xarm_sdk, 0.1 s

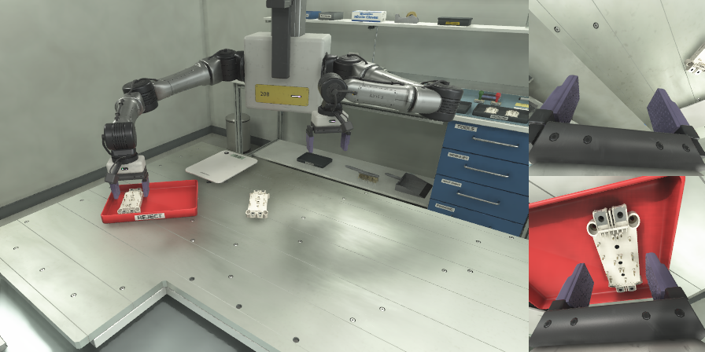R 650 -302 51, 0 0 -100, 43 -90 0, 72. L 402 223 158, 0 0 -100, 41 -91 0, 94. Base. Camera 1424 341 576, -85 -26 -46, -29 96 0
right.set_servo_cartesian([649.6, -301.9, 50.8, 179.9, 0.0, 25.4])
right.set_gripper_position(653)
left.set_servo_cartesian([402.1, 223.3, 158.2, 179.8, 0.1, 24.3])
left.set_gripper_position(850)
base.move(0.0, 0.0, 0.0)

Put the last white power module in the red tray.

right.set_servo_cartesian([641.4, -275.8, 83.8, 179.9, 0.0, 23.9])
right.set_gripper_position(680)
left.set_servo_cartesian([402.1, 223.1, 158.2, 179.8, 0.1, 24.3])
